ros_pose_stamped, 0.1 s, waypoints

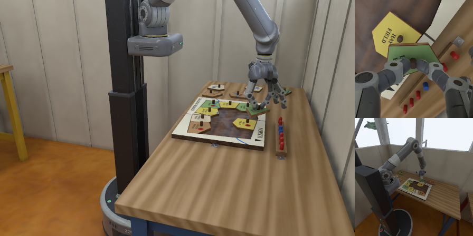R 587 -190 110, 2 1 -100, 87 50 2, 7, tips 0 -17 176, 30 95 176, 0 13 178, -30 95 176. Base. Camera 586 -1352 517, -27 88 -39, 96 29 1
pose: {position: {x: 0.5871, y: -0.1900, z: 0.1102}, orientation: {x: 0.501, y: 0.865, z: 0.008, w: 0.005}}
gripper: {position: 0.0071}
thumb: {thumb_x: 0.0000, thumb_y: -0.0174, thumb_z: 0.1755}
index: {index_x: 0.0303, index_y: 0.0954, index_z: 0.1763}
middle: {middle_x: 0.0000, middle_y: 0.0130, middle_z: 0.1782}
ring: {ring_x: -0.0303, ring_y: 0.0948, ring_z: 0.1757}
base: {forward: 0.0000, left: 0.0000, turn_left: 0.000}

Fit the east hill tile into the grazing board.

pose: {position: {x: 0.5653, y: -0.2099, z: 0.1101}, orientation: {x: 0.564, y: 0.826, z: 0.008, w: 0.006}}
gripper: {position: 0.0000}
thumb: {thumb_x: 0.0000, thumb_y: -0.0057, thumb_z: 0.1709}
index: {index_x: 0.0303, index_y: 0.0953, index_z: 0.1764}
middle: {middle_x: 0.0000, middle_y: -0.0057, middle_z: 0.1702}
ring: {ring_x: -0.0303, ring_y: 0.0952, ring_z: 0.1757}
